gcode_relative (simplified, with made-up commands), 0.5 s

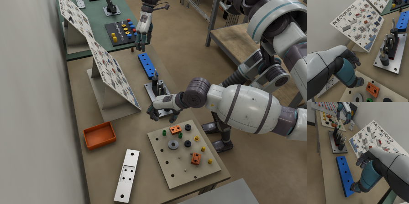R 611 -123 140, 1 -1 -100, 58 82 0, 71, tips 21 12 153, 34 103 155, 9 104 155. L 607 384 107, 0 0 -100, -88 47 0, 46, tips 21 -25 153, 34 -92 155, 9 -90 155. Base. Camera 756 941 885, -12 -64 -76, -98 18 0

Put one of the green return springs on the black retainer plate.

T1 G91 G1 X0.0 Y0.0 Z0.0 A0.0 B0.0 C0.0 S71.3
T2 G91 G1 X3.2 Y30.1 Z-15.2 A0.4 B-0.4 C-5.5 S29.3
T2 M100 (thumb) -0.1 -3.1 0.1
T2 M100 (index) 0.0 5.2 0.0
T2 M100 (middle) 0.0 2.5 0.0
